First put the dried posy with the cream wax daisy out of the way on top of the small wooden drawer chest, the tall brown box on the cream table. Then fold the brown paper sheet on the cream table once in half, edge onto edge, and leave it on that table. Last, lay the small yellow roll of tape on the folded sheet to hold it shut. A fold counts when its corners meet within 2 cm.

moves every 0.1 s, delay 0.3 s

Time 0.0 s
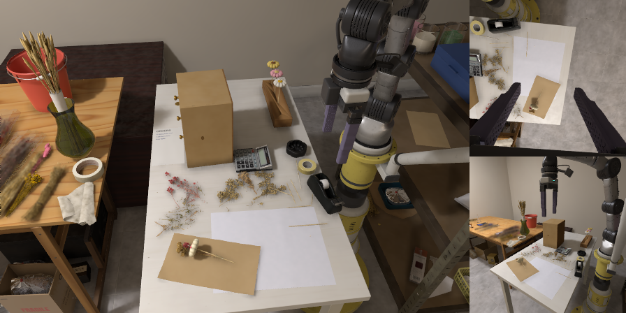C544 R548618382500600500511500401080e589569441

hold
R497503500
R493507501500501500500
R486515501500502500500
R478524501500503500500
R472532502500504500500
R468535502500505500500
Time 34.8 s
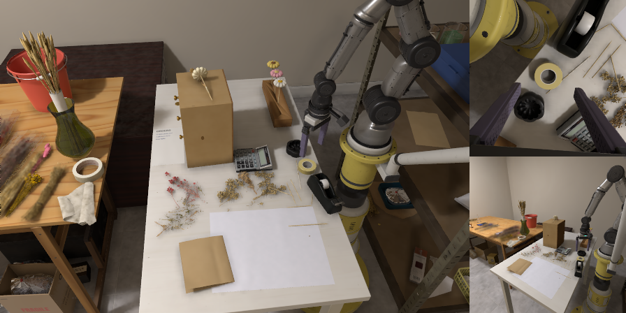C544 R563703468500600500425500434080e591574468

R499529500e477524500
R499522500e492521500
R500516500e498515500
R500509500500500501500
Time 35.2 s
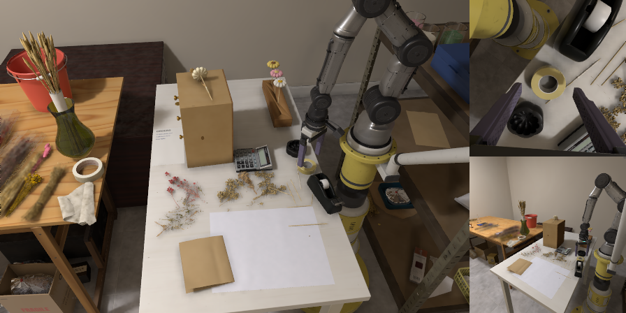C544 R563716468501600500425501434077e576583468

hold
hold
R501499500500500500495
hold
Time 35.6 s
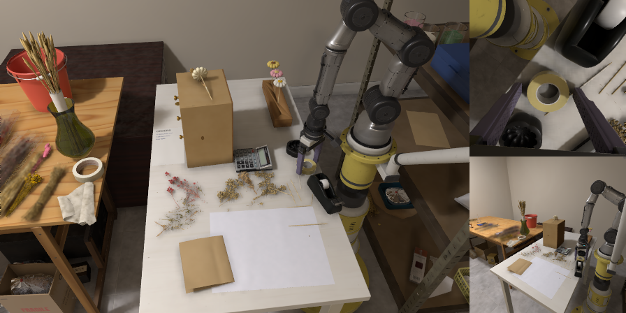C544 R563722468500600500425500434077e575588468

R500500500500500500495
hold
R500500500500500500495
hold
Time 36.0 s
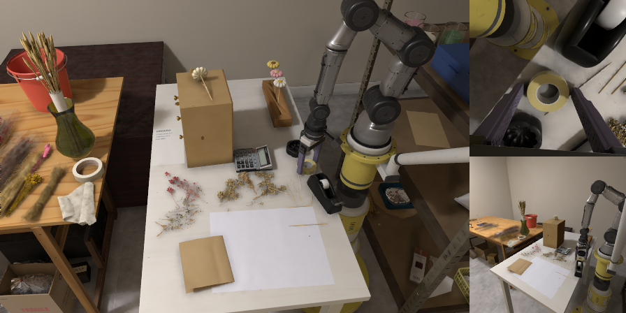C544 R563722468500600500425500434068e575587468

R500500500500500500495
hold
R500500500500500500495
hold
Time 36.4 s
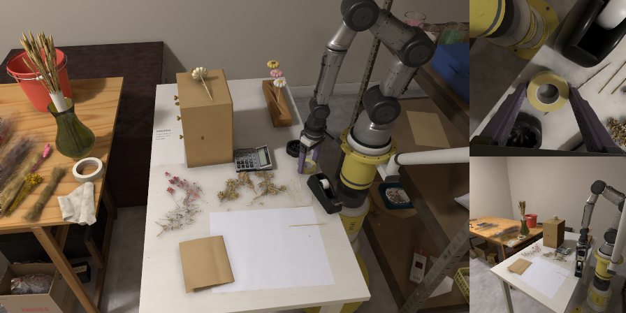C544 R563722468500600500425500434060e575587468

hold
R499495500
R499489500
R497479500
R496470500
R496467500
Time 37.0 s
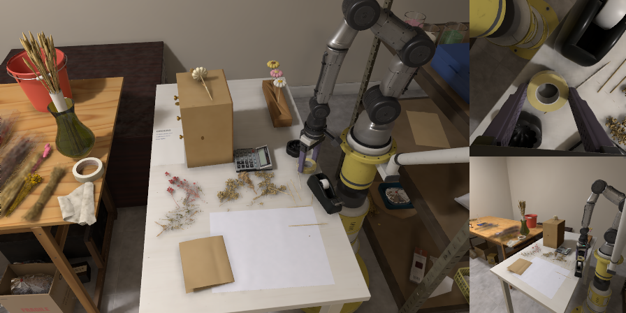C544 R562720468500600500425500434060e577585468

R496468500
R497476500
R498486500
R500494500
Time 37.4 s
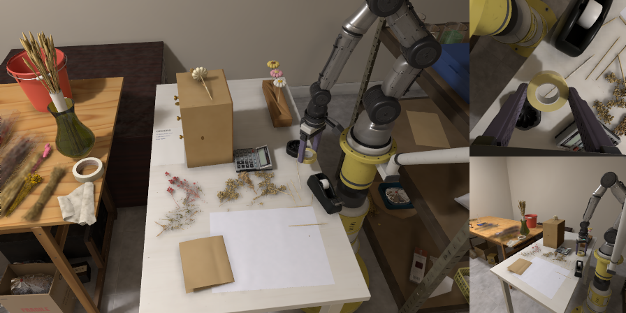C544 R561706468499600500425500434060e591577468

R500498500
hold
hold
R496500495500499500500
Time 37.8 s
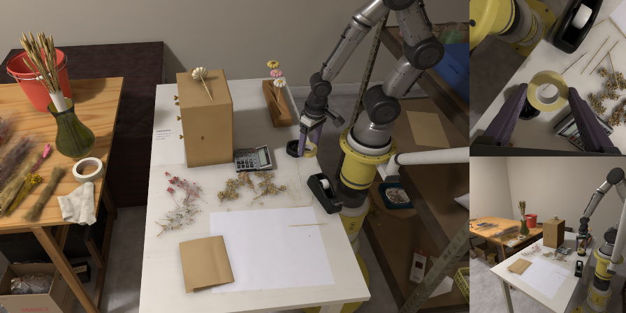C544 R560702468500600500425500434060e594575468

R490500489500498500500
R482501481500496500500
R475501472500494500500
R470501466499493500500
R467502463499492500500
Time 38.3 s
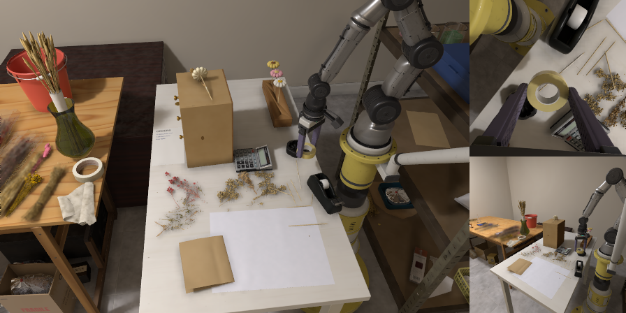C544 R557702465500600500426500433060e590575466

R466502462499492500500
R465501461499492500500
R465501461499492500500
R466502462500492501500
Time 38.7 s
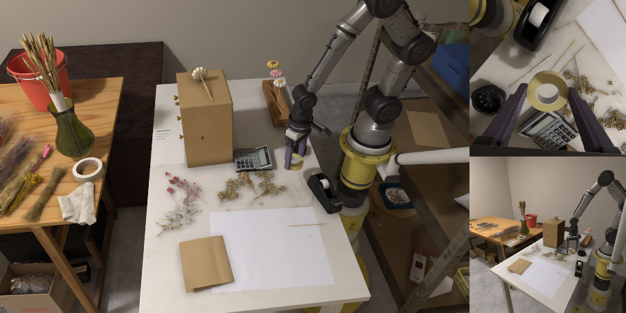C544 R544703450500600501434501425060e579578459

R466502462500492501500
R465501462499492500500
R465501462499492500500
R466502462499492501500
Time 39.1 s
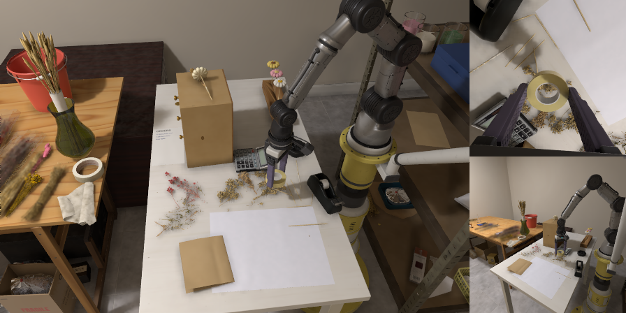C544 R528704433500600501444501417060e567584449

R466502462499492501500
R466501462500492500500
R465501462500492500500
R465502462499492501500
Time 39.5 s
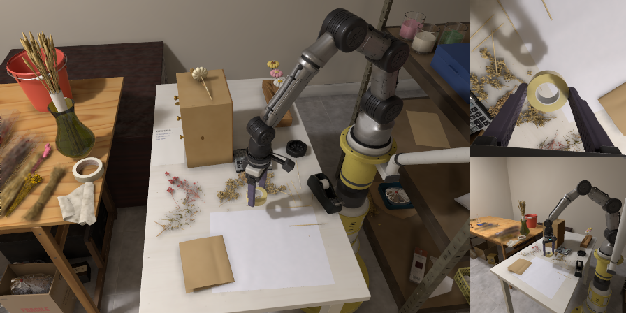C544 R513704417500600500455500411060e557591440

R466502462499492501500
R466502461500492500500
R466502462500492500500
R467504464499493501500
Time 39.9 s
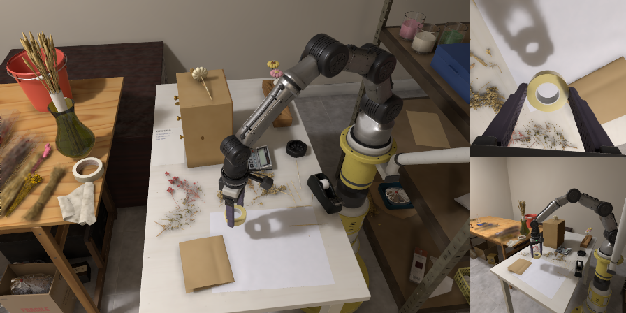C544 R497705400500600500466500406060e547603430

R473508470499493501500
R480513478500494500500
R486517485
R491520490
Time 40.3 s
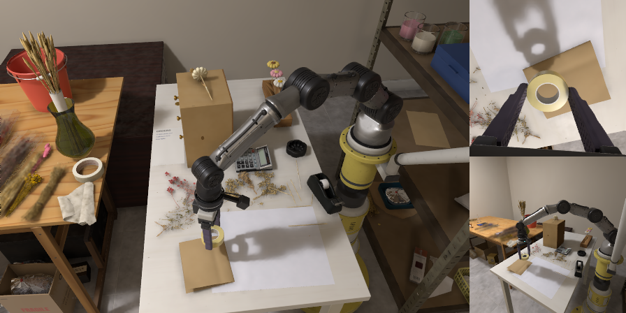C544 R483706384500600500477500403060e538620421

R495522494499500501500
R498523497
R499519499
R499514500
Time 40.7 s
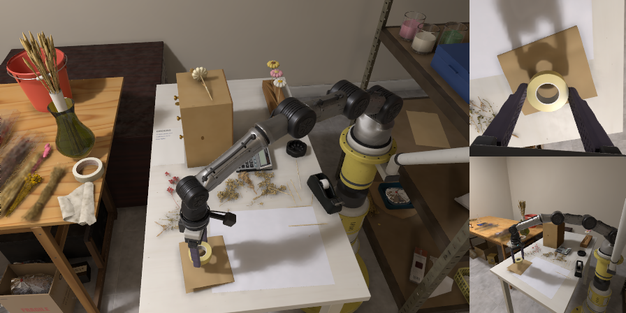C544 R477714378501600500481501402060e535633417

R499507500
hold
hold
R501501500500500500517
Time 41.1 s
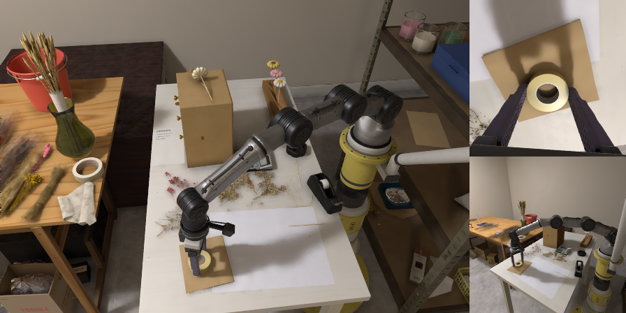C544 R477722377500600500481500402060e534636417

hold
R500500500
hold
hold
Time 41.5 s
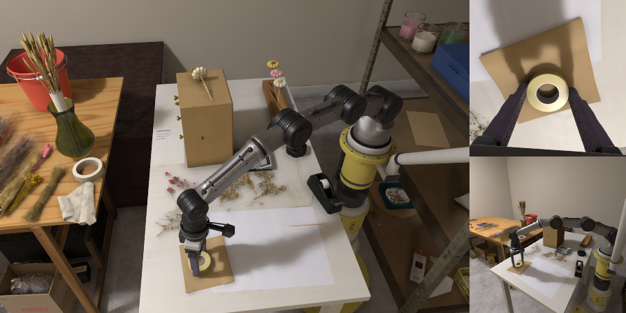C544 R477722378500600500481500402074e534636417

R500496500
R500489500500500500503
R501478501
R503470502
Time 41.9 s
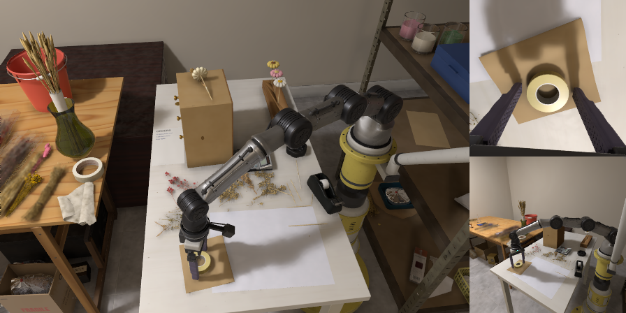C544 R477722378500600500481500402077e534636417

R508463506
R513461509
R515464510
R514471510
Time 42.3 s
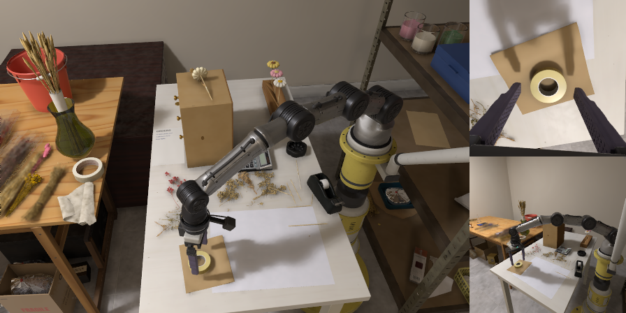C544 R478711378500600500481500402080e536626419

R510479507
R506487505
R504495502
hold
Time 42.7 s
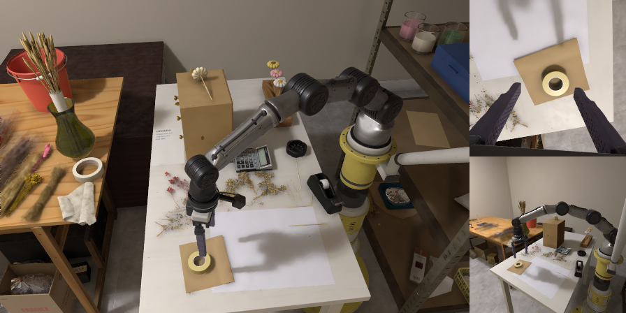C544 R484697382499600499481499402080e542612423

R500500500
hold
hold
hold
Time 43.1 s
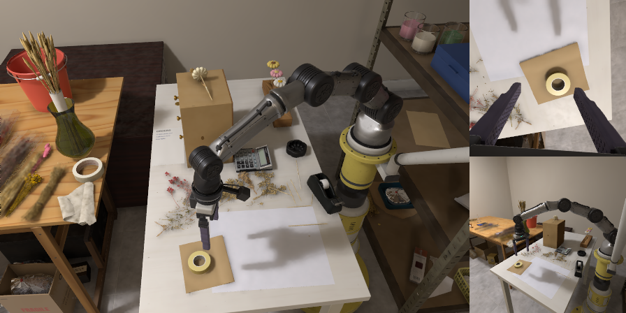C544 R485694383500600500481500402080e543611423

hold
hold
hold
hold
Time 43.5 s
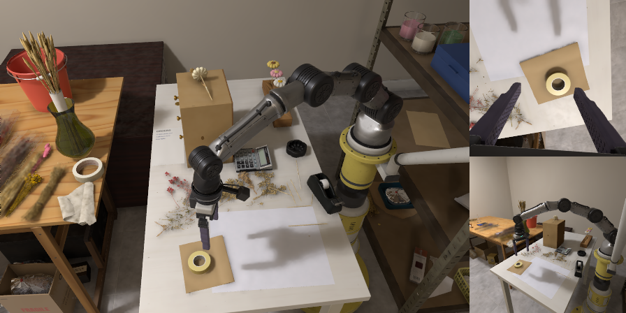C544 R485694383500600500481500402080e543611423

hold
hold
hold
hold
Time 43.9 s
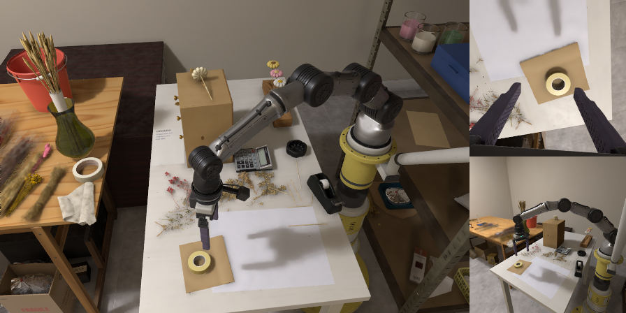C544 R485694383500600500481500402080e543611423

done
